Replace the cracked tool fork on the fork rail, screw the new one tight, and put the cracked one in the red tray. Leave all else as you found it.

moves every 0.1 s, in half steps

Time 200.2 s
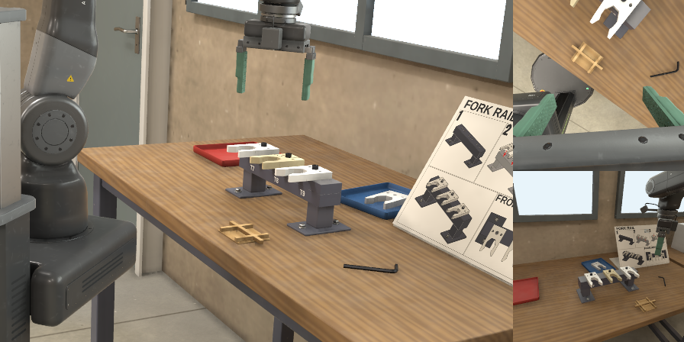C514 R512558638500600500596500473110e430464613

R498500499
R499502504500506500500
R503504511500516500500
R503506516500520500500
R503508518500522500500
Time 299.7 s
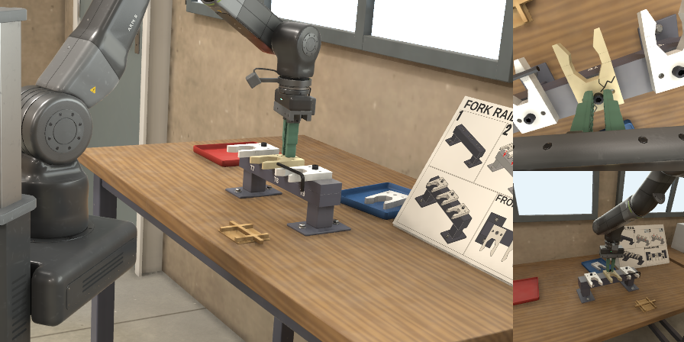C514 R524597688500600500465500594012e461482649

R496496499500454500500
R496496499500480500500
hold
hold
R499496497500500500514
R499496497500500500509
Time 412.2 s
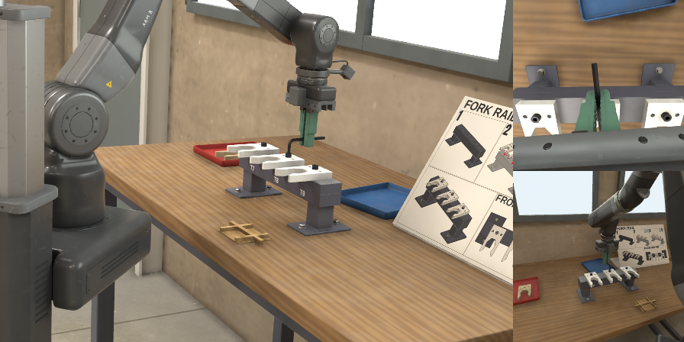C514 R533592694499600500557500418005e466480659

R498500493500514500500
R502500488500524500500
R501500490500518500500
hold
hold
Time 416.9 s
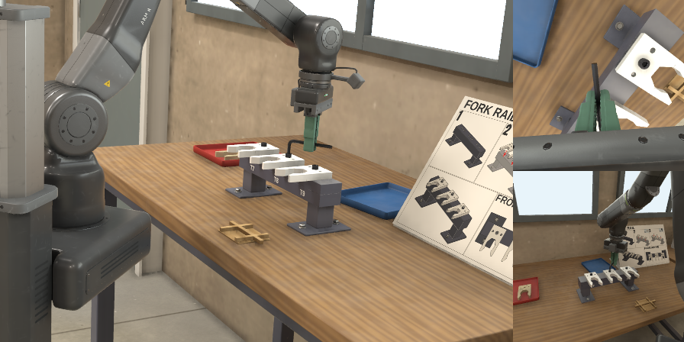C514 R534592683499600500464500407005e466478654

R494500492500524500500
R494500494500520500500
R497500497
hold
hold
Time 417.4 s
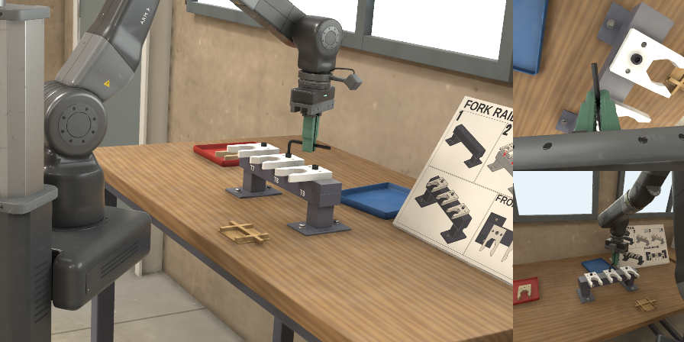C514 R533592682499600500453499412005e466478654

R495498496501514498500
R492498491501526498500
R494498494500518500500
hold
R496498499500502500500
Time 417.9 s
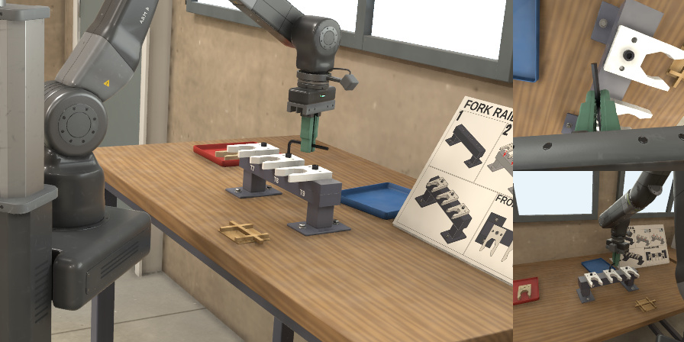C514 R533592681499600500443500418005e465477653

hold
hold
R494498494500514500500
R490498491500526500500
R492498493502520501500
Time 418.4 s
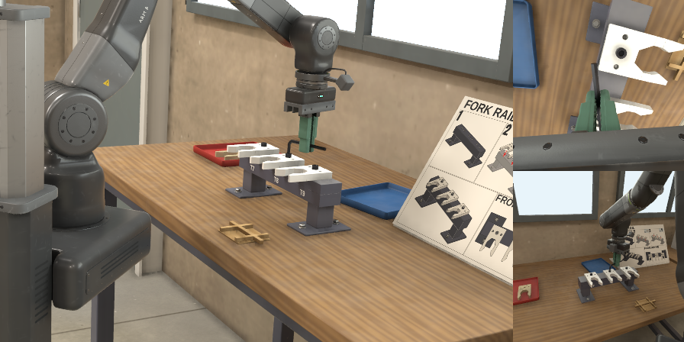C514 R532592680500600500434500425005e465477652

R495498496
hold
hold
R494498494500514500500
R490498491500526500500
R492498493500520500500
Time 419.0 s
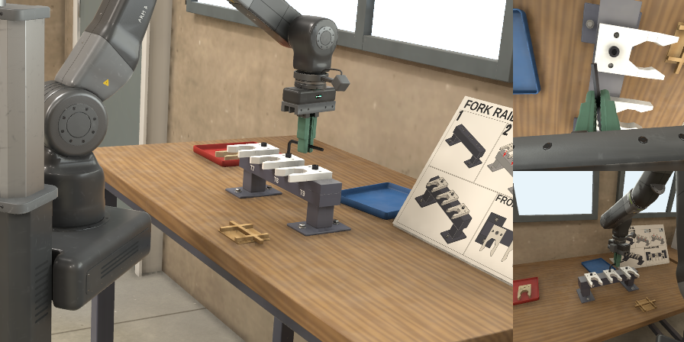C514 R531592679500600500426500432005e464476652

hold
hold
R493498496500514500500
R490498492500526500500
R492498493500520500500
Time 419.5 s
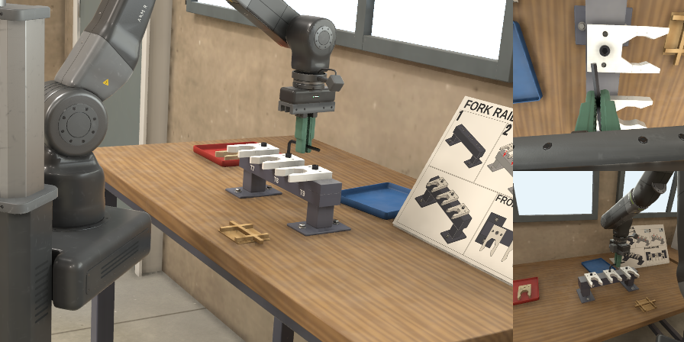C514 R530592679500600500419500441005e463476651

hold
hold
R493498496500514500500
R489498494500524500500
R491498495500520500500
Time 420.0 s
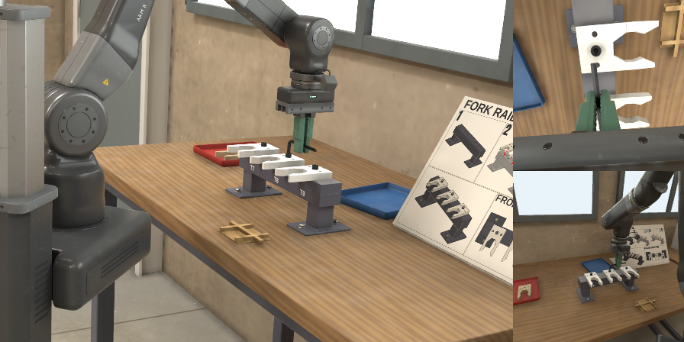C514 R529592678500600500414500448005e463475651

hold
hold
R493498496502514501500
R489498494502524501500
R491498495500518500500
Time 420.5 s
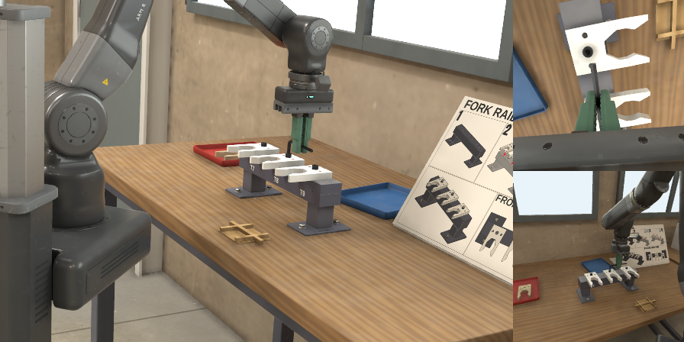C514 R528592678500600500409500459005e462475650

hold
hold
R493498496500508500500
R491498495500512500500
R489498494500514500500
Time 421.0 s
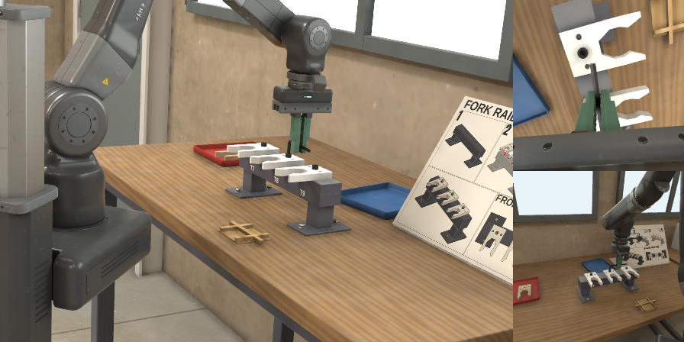C514 R528592677500600500407500464005e462475650

R489498494500512500500
hold
R491498495499504502500
hold
hold
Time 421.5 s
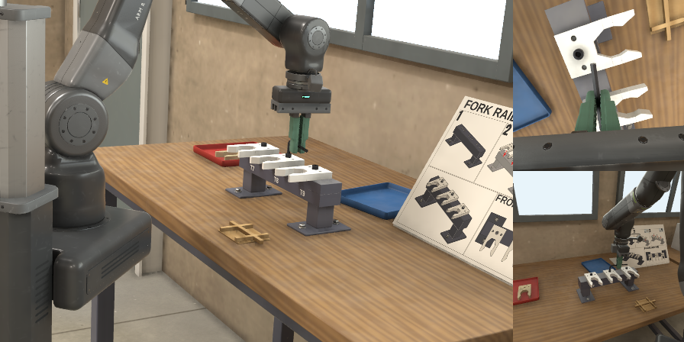C514 R527592677500600500405500468005e461474650

R489498494500510500500
R487498494500516500500
R485498495499518502500
R485498495499518502500
hold
